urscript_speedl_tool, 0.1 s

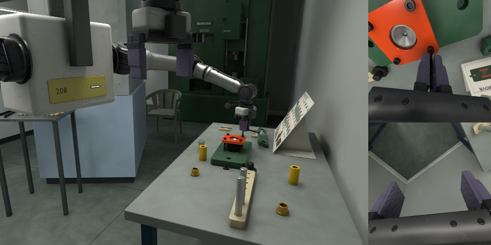R -39 30 484, 0 100 0, 75 0 66, 94. L 291 335 1168, -1 100 0, 79 0 61, 5. Base. Camera 1288, 0 26 97, 100 -1 0

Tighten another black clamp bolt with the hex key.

speedl(in_tool([0.000, 0.000, 0.000, 0.00, 0.00, 0.00]), a=5) # right
rq_move(0) # right
speedl(in_tool([0.003, -0.005, 0.012, 0.00, 0.00, 0.00]), a=5) # left
rq_move(255) # left
set_base([0.000, 0.000, 0.00])
